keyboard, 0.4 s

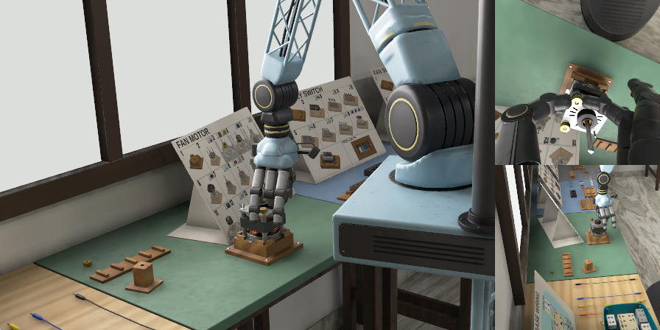R 47 607 1685, 0 100 0, -39 0 -92, 15, tips 0 -21 158, 30 97 175, 0 17 160, -30 95 176. Base. Camera 1524, -2 29 96, 100 6 0

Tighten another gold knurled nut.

> z12 thumb 0 -8 1 middle 0 9 1 ring 0 1 0
